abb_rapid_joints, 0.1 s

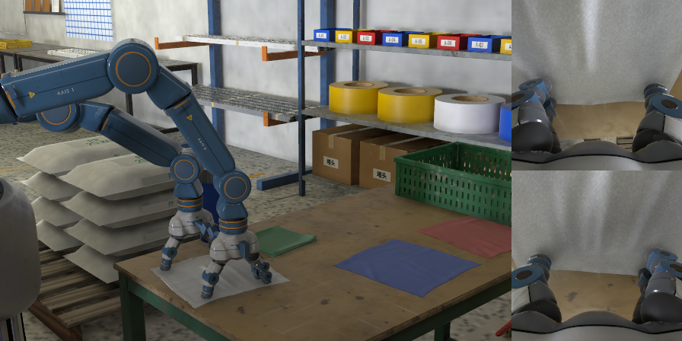R joints 21 61 -18 81 -4 30 -21, 478 -414 20, 0 0 -100, 100 -8 0, 115, tips 0 -69 115, 16 69 117, -15 69 117. L joints -35 103 -1 31 -18 59 42, 493 -231 20, 1 0 -100, -100 8 -1, 115, tips 0 71 115, 15 -66 117, -15 -67 117. Torso joints 249. Camera -348 -1527 633, 60 76 -26, 78 -63 -2
T_ROB_R: MoveAbsJ [21.1,60.6,-17.7,81.1,-4.2,29.6,-20.6], vmax, fine, tool0;
T_ROB_R: g_MoveTo 114.6;
T_ROB_R: Set_thumb [0.0,-69.4,115.3];
T_ROB_R: Set_index [15.8,69.0,116.5];
T_ROB_R: Set_middle [-15.1,69.0,116.9];
T_ROB_L: MoveAbsJ [-35.4,102.8,-1.0,30.7,-18.0,59.3,41.9], vmax, fine, tool0;
T_ROB_L: g_MoveTo 114.6;
T_ROB_L: Set_thumb [0.0,71.1,114.8];
T_ROB_L: Set_index [15.0,-65.6,117.3];
T_ROB_L: Set_middle [-15.1,-67.4,116.9];
Set_torso [249.3];

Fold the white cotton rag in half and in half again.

T_ROB_R: MoveAbsJ [21.1,60.6,-17.7,81.2,-4.2,29.5,-20.6], vmax, fine, tool0;
T_ROB_R: g_MoveTo 106.4;
T_ROB_R: Set_thumb [0.0,-63.4,117.3];
T_ROB_R: Set_index [14.8,63.0,118.5];
T_ROB_R: Set_middle [-15.1,64.0,118.9];
T_ROB_L: MoveAbsJ [-35.2,103.5,-0.9,29.5,-17.9,60.1,41.5], vmax, fine, tool0;
T_ROB_L: g_MoveTo 114.5;
T_ROB_L: Set_thumb [0.0,70.1,115.8];
T_ROB_L: Set_index [15.0,-67.5,117.4];
T_ROB_L: Set_middle [-15.1,-68.7,116.6];
